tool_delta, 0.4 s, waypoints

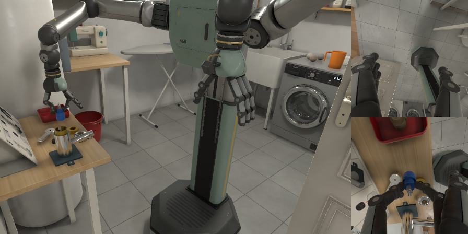R -500 467 989, 0 100 0, 85 0 52, 17, tips 0 -18 144, 23 89 140, 0 16 145, -23 88 141. L 125 240 558, 0 100 0, -73 0 69, 126, tips 0 76 145, 23 -74 147, 0 -74 147, -23 -74 147. Base. Camera 573, 2 44 90, 100 -5 0

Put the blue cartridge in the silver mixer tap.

R410491436500500509485t500526487i500494503m500461477r500500500 L501499501500500500500 B500500500
